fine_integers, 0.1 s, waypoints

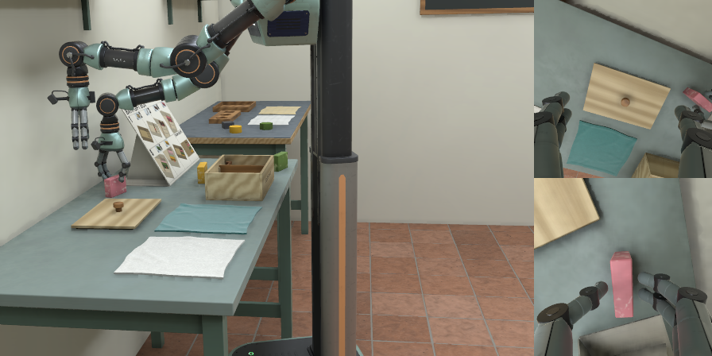R 563 -202 61, -1 0 -100, 83 -56 0, 37, tips 0 -28 146, 12 27 147, -12 27 147. L 619 52 232, 0 0 -100, 0 -100 0, 126, tips 0 75 145, 12 -74 147, -12 -74 147. Base. Camera 392 1939 563, -15 -96 -24, -99 16 -2
56320,-20238,6131,-27773,-14649,112,3723,0,-2774,14585,1152,2653,14653,-1152,2665,14656,61873,5165,23240,-31399,-10,30,12610,0,7515,14544,1151,-7410,14652,-1152,-7409,14652,0,0,0

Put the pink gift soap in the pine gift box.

56412,-20222,5554,-27780,-14651,71,3802,0,-2807,14618,1152,2771,14653,-1151,2602,14627,61830,5112,23151,-31406,-6,19,12610,0,7516,14543,1151,-7410,14652,-1152,-7409,14652,-2,-2,0
